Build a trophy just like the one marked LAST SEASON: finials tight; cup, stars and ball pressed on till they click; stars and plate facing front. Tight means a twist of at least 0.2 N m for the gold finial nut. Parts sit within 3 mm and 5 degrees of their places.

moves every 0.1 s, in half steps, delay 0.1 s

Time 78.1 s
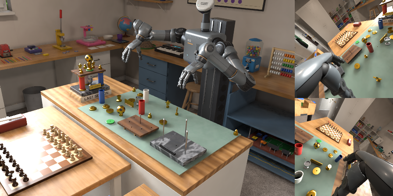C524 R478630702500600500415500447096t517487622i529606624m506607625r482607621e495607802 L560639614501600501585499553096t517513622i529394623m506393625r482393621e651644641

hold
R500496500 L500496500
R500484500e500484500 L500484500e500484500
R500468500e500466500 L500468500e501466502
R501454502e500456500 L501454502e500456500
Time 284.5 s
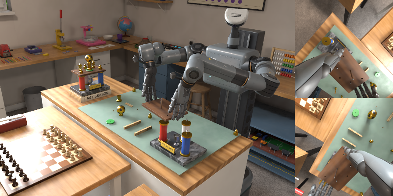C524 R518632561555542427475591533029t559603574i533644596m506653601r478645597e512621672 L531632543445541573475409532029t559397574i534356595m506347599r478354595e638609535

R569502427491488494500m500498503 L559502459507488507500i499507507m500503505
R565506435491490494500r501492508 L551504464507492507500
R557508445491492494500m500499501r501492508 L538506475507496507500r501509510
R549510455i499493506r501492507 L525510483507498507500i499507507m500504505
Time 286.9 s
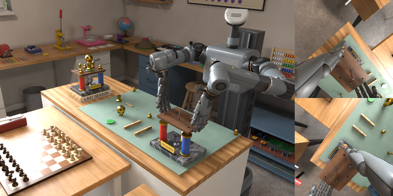C524 R533636544561542433474591533028t559603574i533642597m506653602r478644597e518621654 L548637527440540569470409528029t559397574i534355594m506347599r478354595e653611533

Rm500497503 Li499506507m500502502r501508509
Ri499493507m500499501r501491509 Lm500502503r501509510
Lm500503504r501509510
R514496493m500499500 L489494517m500503504
R512496497489500495500i499494506m500499500 L487494520504500507500i499507508m500503505r501510510
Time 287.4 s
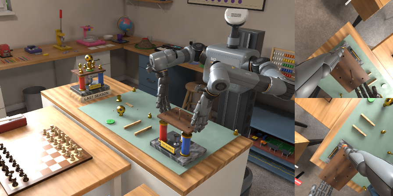C524 R533636544561542433474591533027t559603574i533642597m506652603r478643598e518621654 L548637527440540569470409528030t559397574i534355594m506346598r478354595e653611533

R509498499488502493500r501492509 L484494523503500508500e502496499
R507498500488502493500m500498502 L484494523503500508500i499507508
R509496499488500493500r501491509 L486494522i499508508m500502503r501510510
Rr501489510 L488494518504500507500m500502503
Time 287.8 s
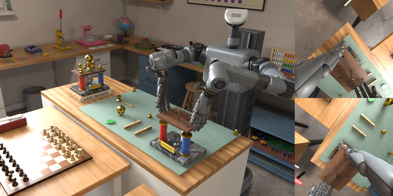C524 R532636545561541432474591531028t559603574i533643596m506652602r478645597e516622657 L547636529440542568470409530029t559397574i533356595m506347600r478355596e653609533

R513496491 L489496517i499508508m500504504r501510510
Rm500498503r501491509 Li499509509m500503504
hold
Rm500499502 Lm500503504
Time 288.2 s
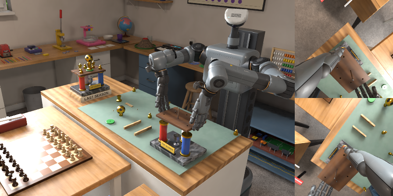C524 R532636546561540432474592530028t559603574i533643596m506652602r478644597e516623657 L547636529441543568470410531028t559397574i533357596m506347601r478356597e653609533

Rm500500501r501491509
L490498514m500503503
R516498487m500499501 L490500514
R516502487m500496504 L492504513510500508500
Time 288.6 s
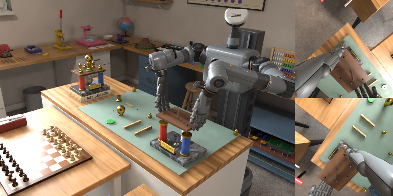C524 R532636546561540431474592530029t559603574i533643596m506654601r478644597e516623657 L547636529441543568470410531028t559397574i533358596m506347602r478356597e653609533

R516504487494500494500m500499501 L492508513
R517506486m500495505 L492508513
R517506486m500500499 L490506514m500502502r501508509
R517506489m500500499r501492508 L490506514
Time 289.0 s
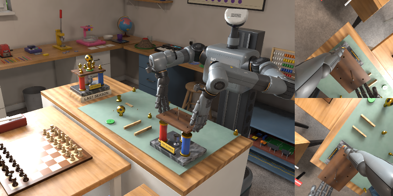C524 R532638545560541432473591531028t559603574i533642597m506652602r478644598e517623657 L547638528440542568470409530028t559397574i533358596m506348602r478356597e653610533

R515504490i499495506m500500499 L489506517
R513504491m500500499 L489506517i499508509r501509509
R515502490m500499499 Lr501510509
R515500490i499495505m500499499 L488500515
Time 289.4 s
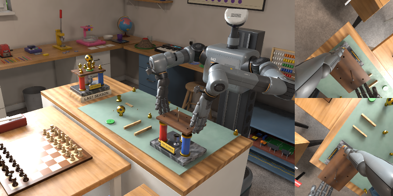C524 R533639545560541432473591531028t559603574i533642597m506653602r478644597e517624657 L547640528440542568470409530028t559397574i533357596m506347602r478356598e654611533

R515498490i499494506m500495503 Li499507508r501508508
Rm500499498 L489498517i499507507
Ri499494506m500498499r501492508 Lm500501502
Rm500499498 Li499507507r501508508
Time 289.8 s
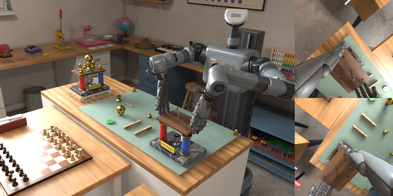C524 R533640545561541432473591531028t559603574i533643596m506652602r478644597e517624657 L547640528440542568470409530028t559397574i533357597m506347601r478356597e653611533

Rm500500498
Rm500502498 Li499508508m500501501
R513498491m500501500 L490498514
R513502491i499493508m500500503 L490502514
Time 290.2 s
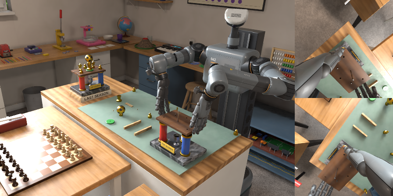C524 R533640545561541432473591531029t559603574i533644595m506652598r478645596e517624657 L547640528440542568470409530028t559397574i533357597m506347601r478356597e654611533

R513506491m500498504e499506506 L491508516
R512510489m500498504 L491512516m500501501
R513512491i499492509r501490510 L490512514
R513510491m500499502 L490510514
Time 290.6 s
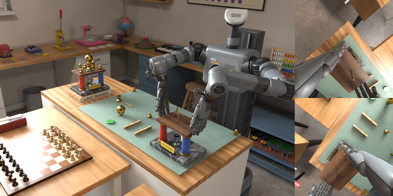C524 R533642545561541432473591531029t559603574i533644596m506653600r478645596e517624658 L547642528440542568470409530028t559397574i533357597m506347601r478356597e654612533

R513504491i499493508 L491506516m500502501r501507508
Ri499492508m500500501
Rr501491510
Lm500503503
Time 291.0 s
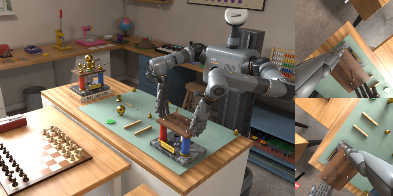C524 R533644545560541432473591531029t559603574i533643597m506654601r478644597e517625658 L547644528440542568470409530028t559397574i533357596m506348601r478356597e654612533

Ri499493507m500497503 Lr501508508
Rm500496504r501492509 L490500514m500502503
R508498494m500498502r501492508 L494500509
R504498502m500501499r501491509 L499500503i499507507m500503503r501506506
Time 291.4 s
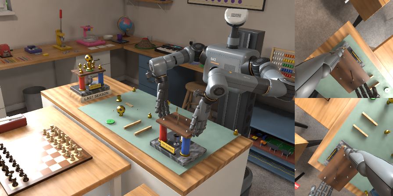C524 R533644545560541432473591531028t559603574i533642597m506652602r478644597e517625658 L547644528440542568470409530027t559397574i533358597m506348602r478356598e654612533

R493498512r501492508 L509500492m500501502
R486494519i499495505r501492507 L518494483m500499500
R481482525r501493506 L522480478m500498498
R479468526i500504496r501497502 L523466477i500498498r500497497
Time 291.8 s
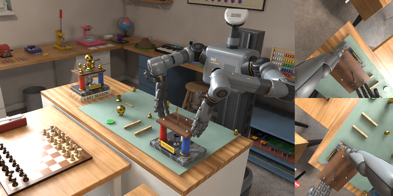C524 R530643548561538431475592529025t559603574i533636603m506653601r479636606e515626663 L550643525440539569473408528024t559397574i533364603m506348603r479362603e657612533

R481450522i501506494r499507493 L520452480i501494494m500499498r499495494
R487446516r499509492 L515446483i501494494r499495494
R491460508i500503497r499508492 L508460490
R495480503 L504480495
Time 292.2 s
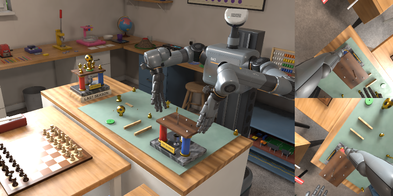C524 R526633553561537430476593528028t559603574i533642597m506653601r478642600e514622664 L554633521439538569473408527027t559397574i533358598m506347601r478357598e657609533

R497492502 L502492499i500499499
hold
hold
hold
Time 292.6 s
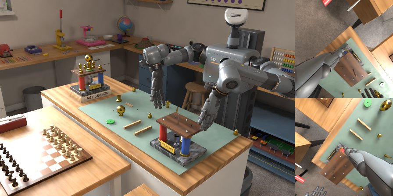C524 R526631553562537430476593528029t559603574i533643596m506653601r478644597e514621664 L554631521439538570473408527028t559397574i533357596m506347601r478356597e657608533

hold
Lt500501501i500501501
Lt512510506i499506507m500503504r500503504
Lt522535522i498517516m500516513r503531520
Lt511564538i497525520m500528519r508580514
Lt476585543i497524517m500537517r508595474
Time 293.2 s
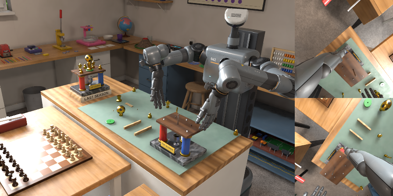C524 R526631553562537430476593528029t559603574i533643596m506653601r478644597e514621664 L554631521439538570473408527033t571408581i532364604m506353607r479365606e657608533

Lt444580528m500526510r505564451
Lt450553510i499512506m500517504r501522461
Lt471528498m500507501r500503486
Lt487511497r500501494
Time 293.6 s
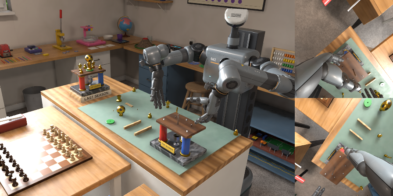C524 R526631553562537430476593528029t559603574i533643596m506653601r478644597e514621664 L554631521439538570473408527096t531502625i530389621m506390624r487459573e657608533

Lt493504498r500500496
R498500501 Lt496491501i500505502m500505500
R494502502503496501500 Lt498486501i499510501m500510500
R487506506505490504500 Lt499486501i499511501m500512500
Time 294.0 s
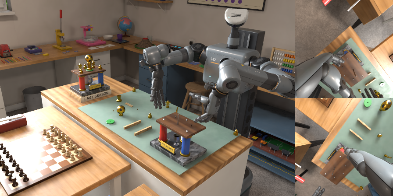C524 R526631553562537431476593528029t559603574i533643596m506653601r478644597e514621664 L554631521439538570473408527096t517508623i529396624m506396624r487460567e657608533

R476510511507484507500 Lt500492501i499511500m500512500
R467514515509478511500 Lt500495501i499511500m500512500
R458516516512472514500 Lt500500499i499512500m500512500
R454520518513470516500 Lt500499498i499511500m500512500
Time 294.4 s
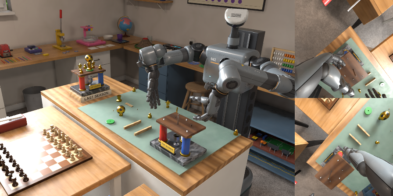C524 R521633556567544440468590530029t559603574i533643596m506653601r478644597e514619662 L554631521439538570473408527069t517496626i527410625m506410624r487460567e657608533

R454520518511470517500 Lt500493499i499511500m500511500
R456520520509470518500 L498500501500502500500t500491499i500505500m500505500
R454520521509470518500 L496498508499504498500t500490500i500504500m500504500
R454520521508468519500 L491498518495508496500t500499500i500503500
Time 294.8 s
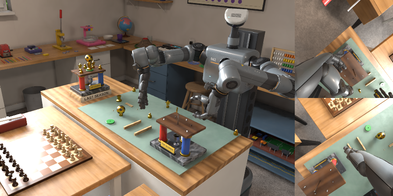C524 R511638560573557461450582527029t559603574i533643596m506653601r478644597e515615657 L554631521440538570473408527051t517490624i526423625m506423625r487460567e657608533

R454520518506468520500 L483496533491516494500t500488499i499509499m500508498r500500498
R456520520506470520500 L475494545487522492500t500497500i500501500m500501500r500500499
R456520520506470520500 L470494556483528489500t500498500i500499500
R457522522503470519500 L466494561482530488500t500501500i500496500m500496501r500500501
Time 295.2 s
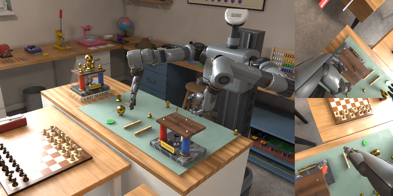C524 R501643565570569482433572518029t559603574i533643596m506653601r478644597e517612654 L551631527449545574473411536036t517481623i526429624m506429624r487460566e651607533

R457522522502470521500 L465494564481530489500
R457522522502470521500 L465496564480530492500t500499500m500499500e447482511
R458520520499468520500 L467502565480530492500e447482514
R457520522499468520500 L468510564479530494500
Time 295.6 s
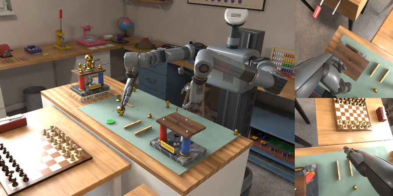C524 R490649571561579500421561502029t559603574i533643596m506653601r478644597e516611655 L544630541471559575477419554040t517482623i526425624m506425624r487460567e639604535

R457522522497470521500e488504525 L467518565478530496500
R459522522496470519500e487502535 L467526565478530496500
R458522523494470521500 L468532567479530497500
R458522523493470519500 L469534566480530499500
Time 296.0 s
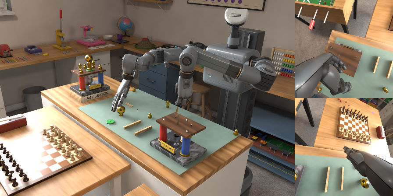C524 R480654576547588511415548480029t559603574i533643596m506653601r478644597e514612660 L538635555491572569488430571040t517482624i526425624m506425624r487460567e628603539

R458522523493470519500 L468536564478530500500
R458522523491470518500 L467538565478530503500
R459522525491470518500 L468538567478530503500
R459522525489470517500 L470538568479530504500
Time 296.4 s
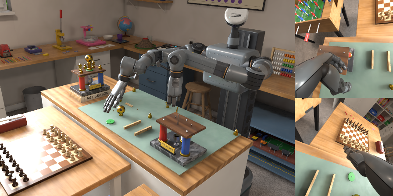C524 R470659581530594516416534457029t559603574i533643596m506653601r478644597e512615669 L531643569506582557506443582040t517482624i526425624m506425624r487460567e618604544

R457522526488468515500 L470542568480530506500
R457522526487468516500 L469544566480530506500
R457522526487470516500 L469544566478530507500e463502532
R457522526486472514500e497508543 L472546567479530509500
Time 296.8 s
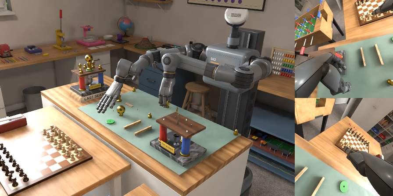C524 R460664586514598513426519435029t559603574i533643596m506653601r478644597e510618679 L524653583515590540528457586040t517482624i526425624m506425624r487460567e609606551

R459520525484470513500 L472546567481530510500
R464518522485472510500 L472544567482530512500
R471516517488480508500 L472546567483530514500
R477510513492486506500 L471546565484530515500
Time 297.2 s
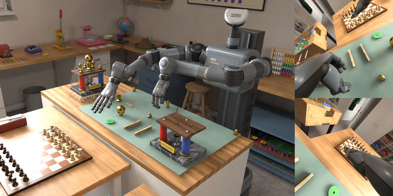C524 R451669591503600504441505419029t559603574i533643596m506653601r478644597e510621687 L518663598515596522551473582040t517482624i526425624m506425624r487460567e601607558

R488506508 L473546564484530515500
R497502502498498501500 L475546564486530514500
L476546562487530516500e477516534
L478544553488526515500e482514531
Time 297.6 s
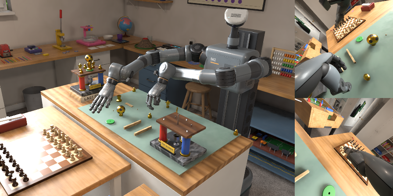C524 R447670593500600500447500415029t559603574i533643596m506653601r478644597e510622689 L512673612508599507571489570040t517482624i526425624m506425624r487460567e595611567

L483536543492520513500e486510526
L488526529495512511500e492510517
L494516513499506506500
L498508504
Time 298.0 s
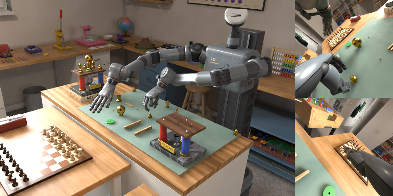C524 R448670593500600500447500415029t559603574i533643596m506653601r478644597e510622689 L507681621499600499581501558040t517482624i526425624m506425624r487460567e591614573

hold
L500500500
hold
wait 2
L499510498498500501500t500496500i500504500m500504500
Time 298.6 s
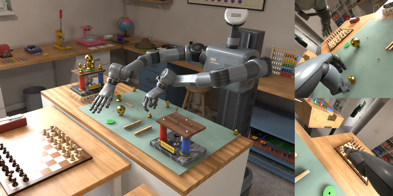C524 R448670593500600500447500415029t559603574i533643596m506653601r478644597e510622689 L507682622499600499582502557040t517482624i526425624m506425624r487460567e591615573

L498520497t500495500m500505500
L495534496t500499500i500500501m500501500
L495544496501502502500t500493499i500503500m500503499r500500499
L499542498t500499500i500502500m500501500r500500501
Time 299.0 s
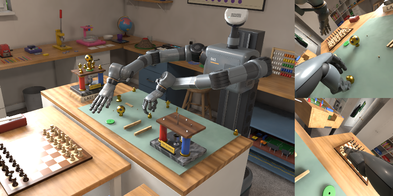C524 R448670593500600500447500415029t559603574i533643596m506653601r478644597e510622689 L506689621498600499582502557033t517477623i526428625m506428624r487460567e591618574

L502534499t500496499i500504499m500503499r500500499
L500520500t501489498i499507499m500506499r500500497
L500510500t500502500i500505500m500504500r500501500
Li500503500m500503501r500500501
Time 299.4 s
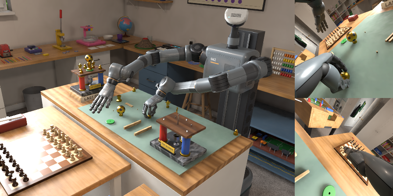C524 R448670593500600500447500415029t559603574i533643596m506653601r478644597e510622689 L506694621498600499582503557021t517471622i525434624m506433624r487460565e591621575

Lt500498500i500501500m500500501
Lt501486497i500505498m500505498r500499498
Lt502476493i499510497m500509496r500500497
Lt502477493i499511497m500510496r500500497
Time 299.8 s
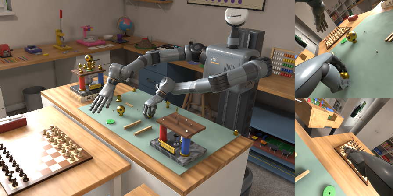C524 R448670593500600500447500415029t559603574i533643596m506653601r478644597e510622689 L506695621498600499582503557018t517470622i525435624m506435624r487460564e591621575

Li499512497m500511496r500500497
Lr500500497
L500496500i499512496r500500497
L502490499r500500497e497490499
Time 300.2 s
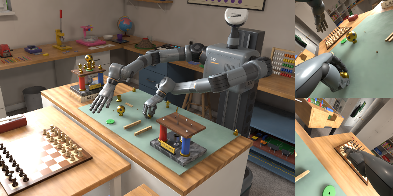C524 R448670593500600500447500415029t559603574i533643596m506653601r478644597e510622689 L506695621498600499582503557017t517469623i525436624m506435624r487460561e591621575

L506478494e502478489
L509466484500502500500t503481494i499510497m500510496r500499498
L518454469500504500500t502486496i499508498m500508497r500499498
L528448452500508500500
